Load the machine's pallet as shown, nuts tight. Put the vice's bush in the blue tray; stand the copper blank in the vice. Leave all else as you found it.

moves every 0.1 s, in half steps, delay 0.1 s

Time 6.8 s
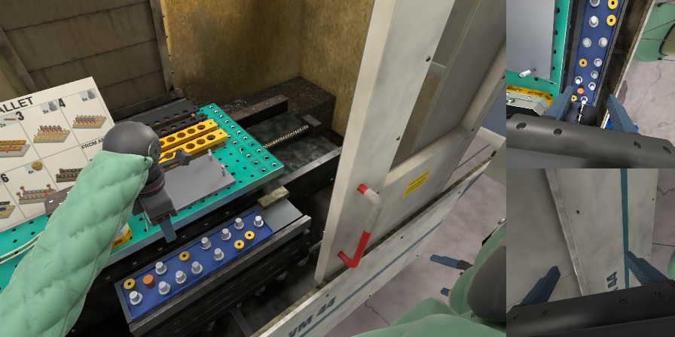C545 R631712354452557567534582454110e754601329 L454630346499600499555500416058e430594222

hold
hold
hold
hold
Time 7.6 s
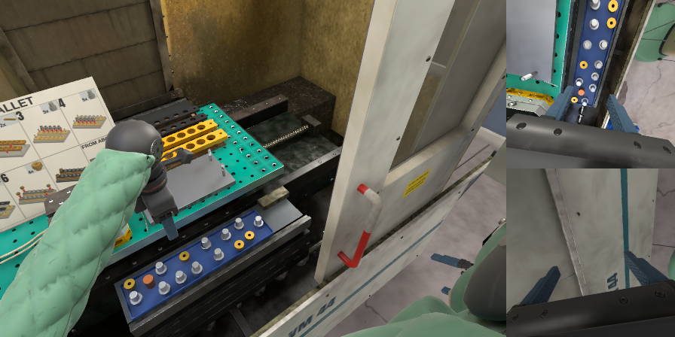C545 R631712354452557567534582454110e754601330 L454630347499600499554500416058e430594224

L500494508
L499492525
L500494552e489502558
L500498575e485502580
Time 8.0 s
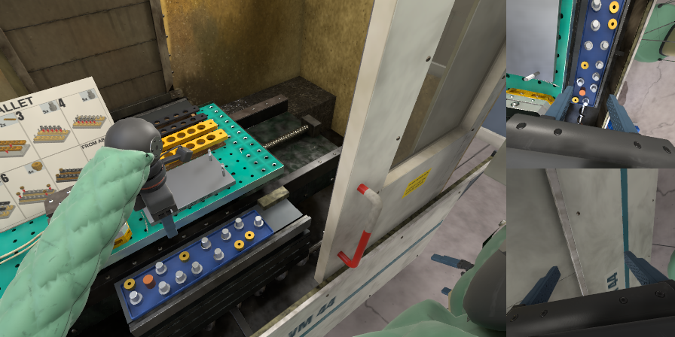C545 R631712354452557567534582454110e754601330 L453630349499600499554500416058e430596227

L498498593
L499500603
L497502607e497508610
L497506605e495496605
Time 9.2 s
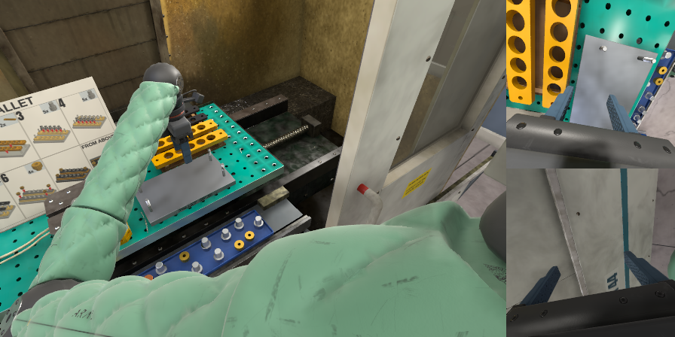C545 R631712354452557567534582454110e754601330 L451635412500600499554500416058e436601288

L498514571
L500516552
L498512532
L498510518
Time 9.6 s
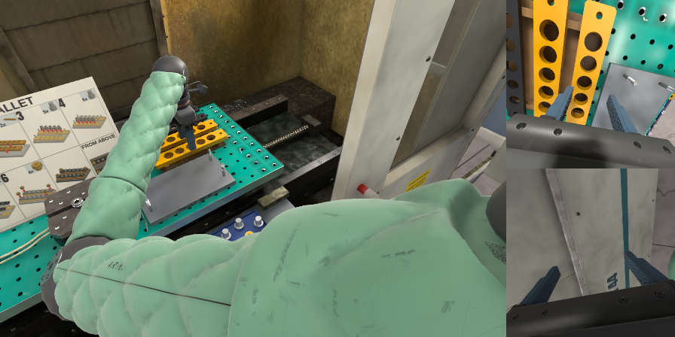C545 R631712354452557567534582454110e754601329 L451639428499600499554500416058e442600302

L497504506
hold
hold
hold
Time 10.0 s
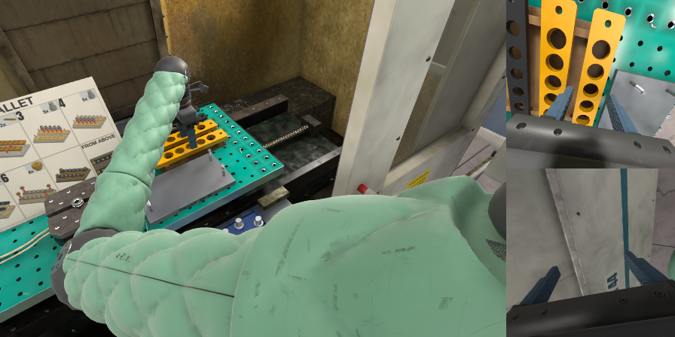C545 R631712354452557567534582454110e754601329 L451640431499600500554500416058e443600305

L500506497
L503516497501500501500
L502526496
L499528496
L497524497
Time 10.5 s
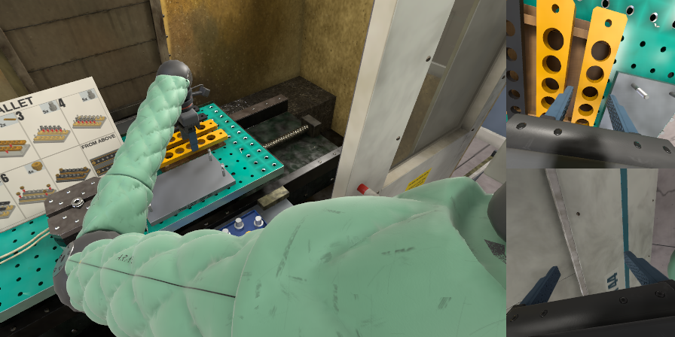C545 R631712354452557567534582454110e754601329 L452644431498600500554501416058e444601304

L500514497
hold
hold
L500498497501500499460
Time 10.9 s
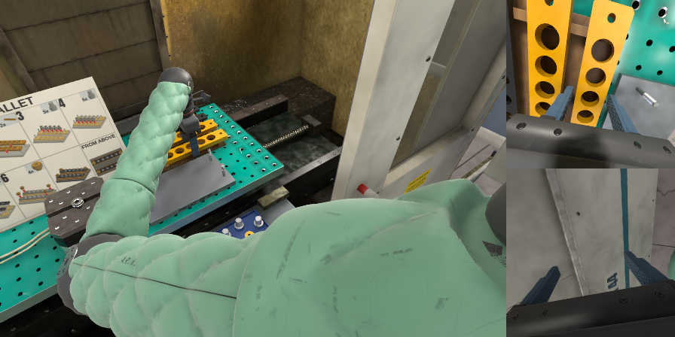C545 R631712354452557567534582454110e754601329 L451648431498600500554501416058e444602304

L499498496501500499460
L497498497500500500460
L499496499500500500490
L499498499500500500490
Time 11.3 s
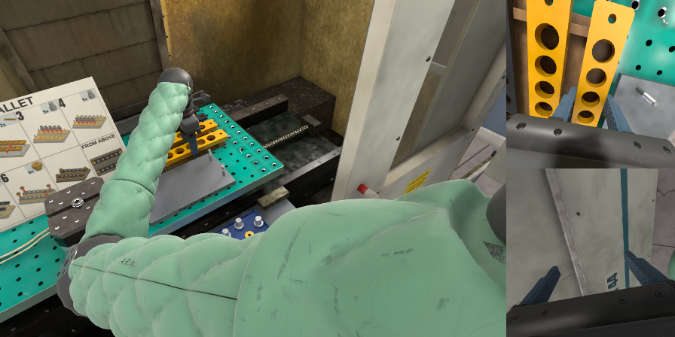C545 R631712354452557567534582454110e754601329 L451648431499600500554501416046e444602304

L500498497500500500490
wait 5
L499486496
L499474493
L496454484
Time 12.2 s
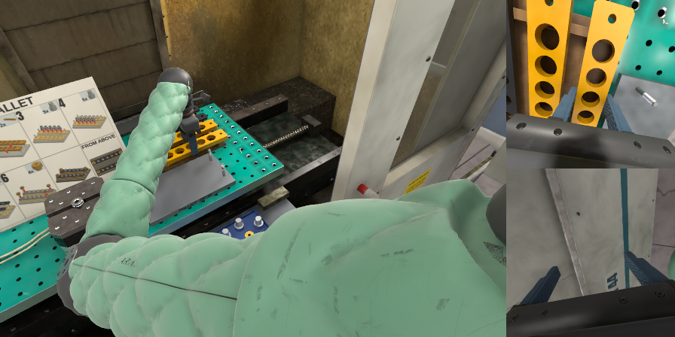C545 R631712354452557567534582454110e754601329 L451647431499600500554501416046e444602304

L495440469
L489438445
L483454422
L478468410
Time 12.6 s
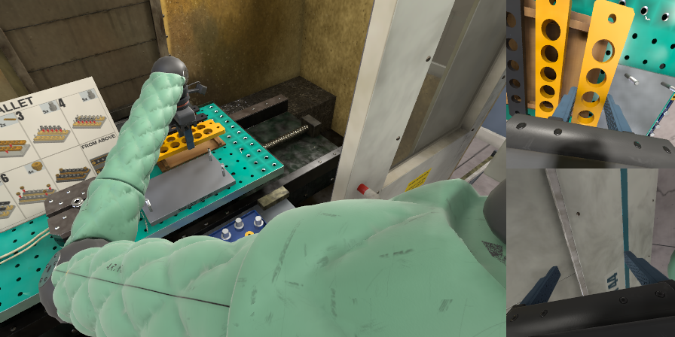C545 R631712354452557567534582454110e754601329 L450636423499600501554501416046e438600294

L479482415
L483496430
L487506449
L494510467
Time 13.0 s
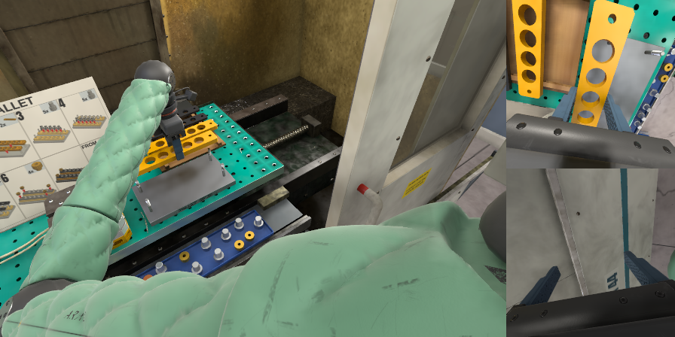C545 R631712354452557567534582454110e754601329 L446634407499600501554501416046e433600281

L496506479
hold
hold
L501496499
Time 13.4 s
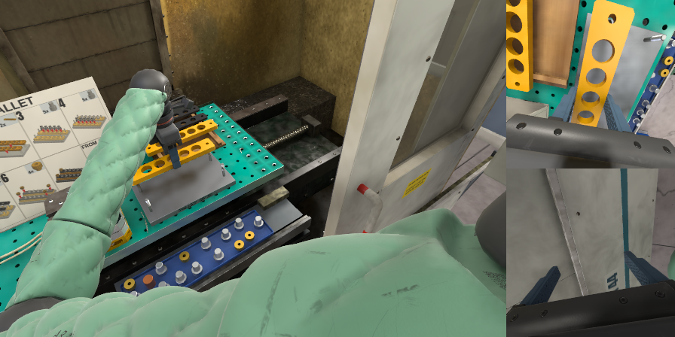C545 R631712354452557567534582454110e754601330 L445635404499600500554501416046e433600278

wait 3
L501498499
L501500499
L501506499
L501510499
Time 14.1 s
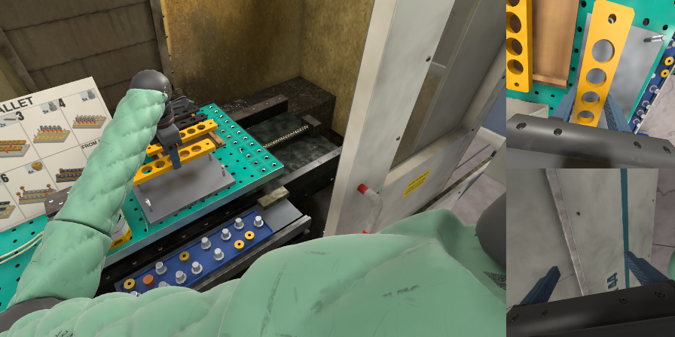C545 R631712354452557567534582454110e754601329 L445636404499600500554501416046e433600278

L502520496
L502528496
L500538497
L500542500
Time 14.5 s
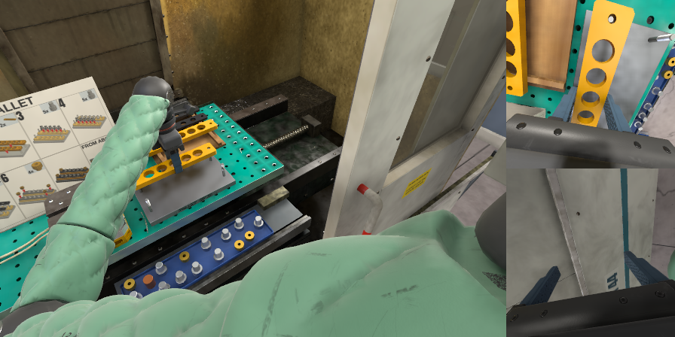C545 R631712354452557567534582454110e754601329 L446642404499600500554501416046e434602278

L500534500
L500520497
L500506497
hold
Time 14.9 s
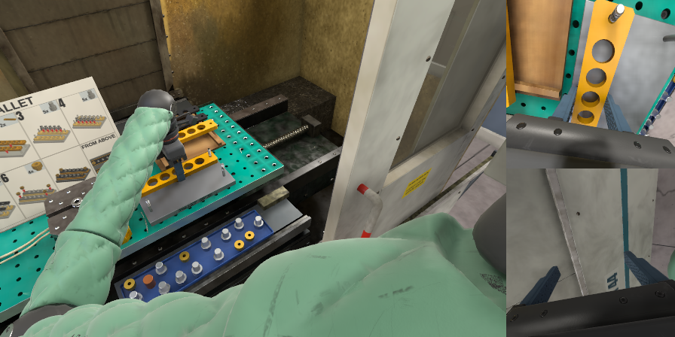C545 R631712354452557567534582454110e754601329 L446649404499600500554501416046e436604277

hold
hold
hold
L499500499501500499514
L500500497500500500508
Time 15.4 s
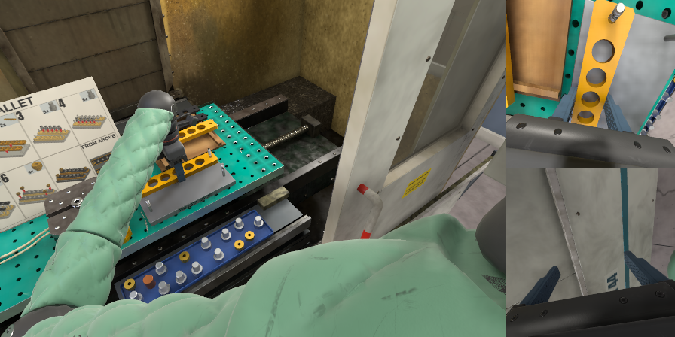C545 R631712354452557567534582454110e754601330 L446649404499600501554501416046e436604277

hold
L500500497
hold
hold
L500494497
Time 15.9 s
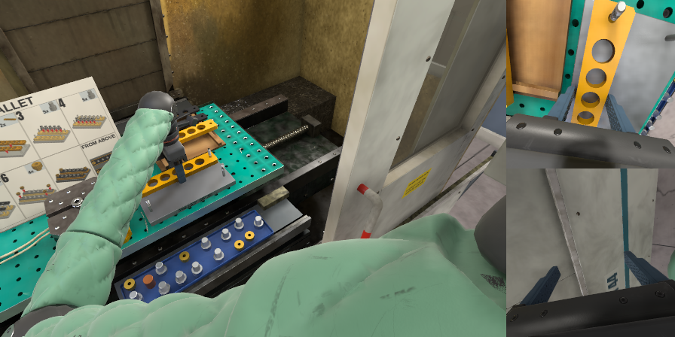C545 R631712354452557567534582454110e754601330 L445649404499600500554501416054e436604277

L500484497
L500470500
L498448510
L497432525
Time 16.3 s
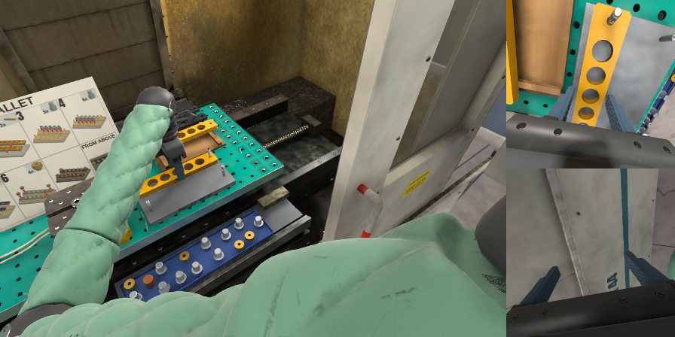C545 R631712354452557567534582454110e754601330 L445645404499600500554501416054e435603278

L494432555
L491446580500500500504
L493470600
L493490606
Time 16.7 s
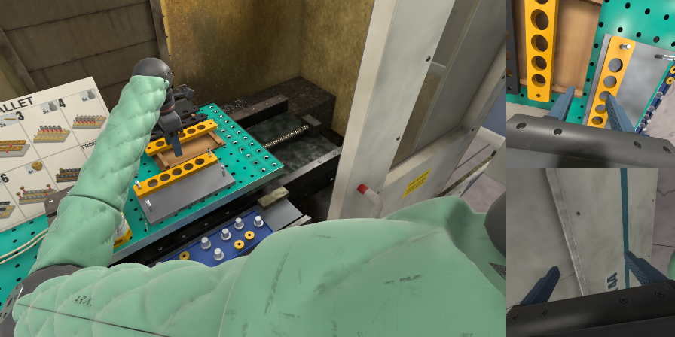C545 R631712354452557567534582454110e754601329 L444633420499600500554501416055e437598295

L495508602
L495518590
L495522571
L493524551
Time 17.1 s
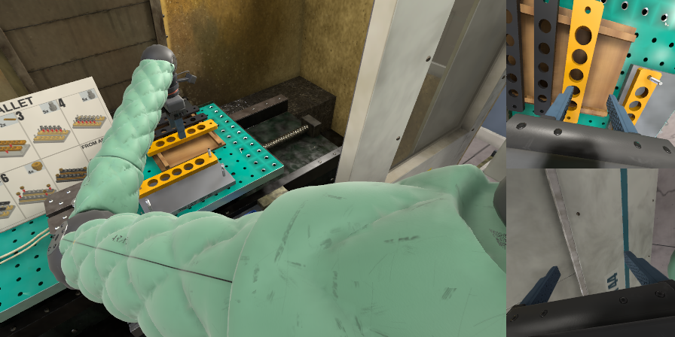C545 R631712354452557567534582454110e754601330 L443636439499600500554500416058e442595310

L494520531
L497514517
L497506506
hold
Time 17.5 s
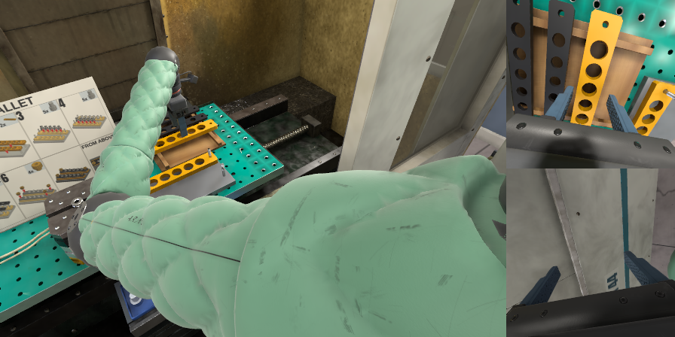C545 R631712354452557567534582454110e754601329 L442640445499600500554501416058e446594318

hold
hold
L499506499
L499516499
L500528497
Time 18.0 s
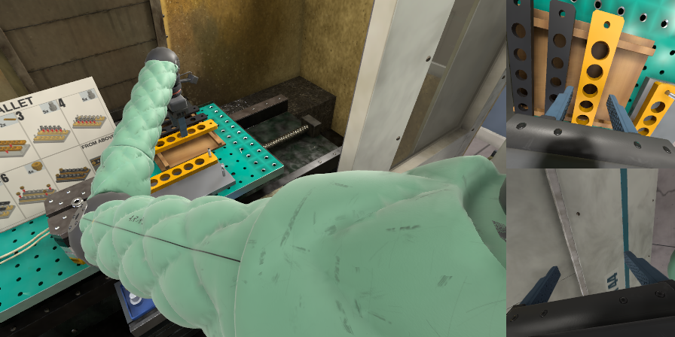C545 R631712354452557567534582454110e754601329 L442641445499600500554501416058e447594318

L500530497
L499526496
L499516496
hold
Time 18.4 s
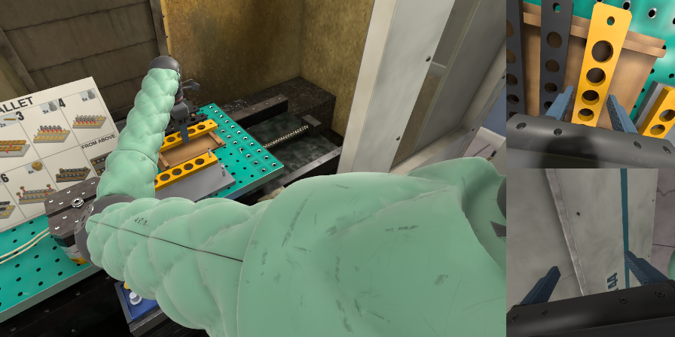C545 R631712354452557567534582454110e754601329 L442647445499600500554501416058e448596318

L500500497
L500496497500500500460
L500496497500500500460
L500496497500500500460
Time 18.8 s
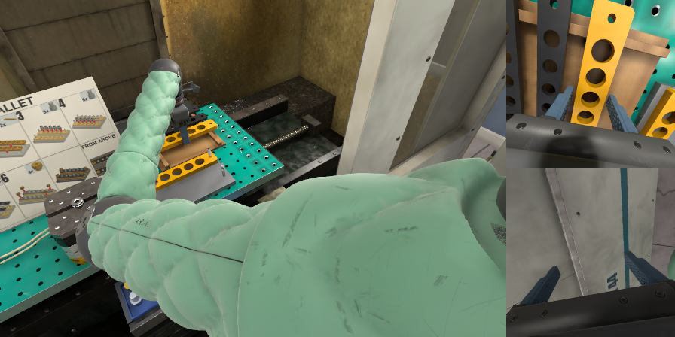C545 R631712354452557567534582454110e754601329 L442648445499600500554501416047e448596318

L500498497500500500460
L500498497500500500490
L500498497500500500490
L500498497500500500490
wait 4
L499484496
L499470490
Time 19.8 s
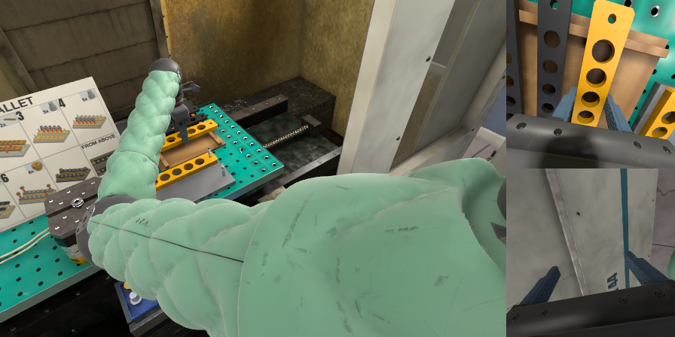C545 R631712354452557567534582454110e754601329 L442647445499600500554500416046e448596318

L504452472
L511444451
L517446425
L523454406500500500500
